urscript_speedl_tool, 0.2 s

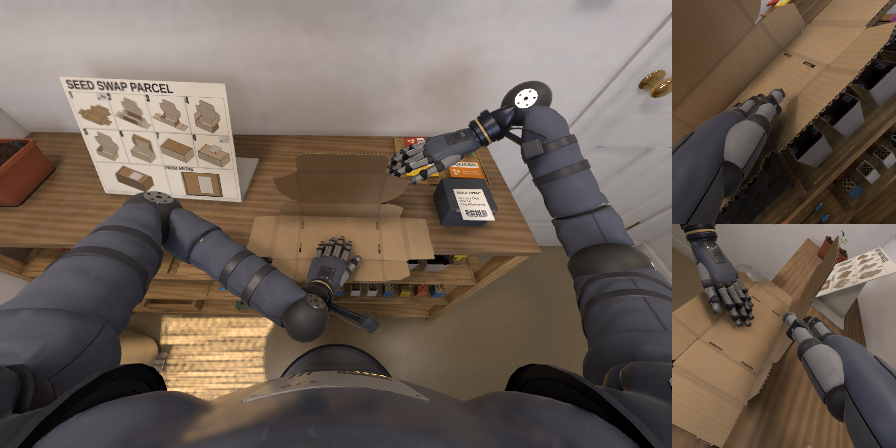R 215 414 392, -11 99 -6, -99 -11 0, 28, tips 55 104 74, 27 144 95, 4 150 106, -17 144 98, -40 123 85. L 1 573 215, 4 99 15, -25 16 -96, 30, tips 55 -104 74, 27 -144 97, 4 -154 101, -18 -145 98, -40 -123 85. Base. Head 0 56. Camera 1367, 0 83 56, 100 0 0

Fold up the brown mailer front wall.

speedl(in_tool([0.015, -0.005, 0.010, 0.00, -0.04, 0.00]), a=5) # right
rq_move(182) # right
set_thumb([0.000, 0.000, 0.000]) # right
set_index([-0.001, -0.005, 0.010]) # right
set_middle([0.000, 0.000, 0.000]) # right
set_ring([0.000, 0.000, 0.000]) # right
set_little([0.000, 0.000, 0.000]) # right
speedl(in_tool([0.000, 0.000, 0.000, 0.00, 0.00, 0.00]), a=5) # left
rq_move(215) # left
set_thumb([0.000, 0.000, 0.000]) # left
set_index([0.000, 0.000, 0.000]) # left
set_middle([0.000, 0.000, 0.000]) # left
set_ring([0.000, 0.000, 0.000]) # left
set_little([0.000, 0.000, 0.000]) # left
set_base([0.000, 0.000, 0.00])
set_head([0.00, 0.00])
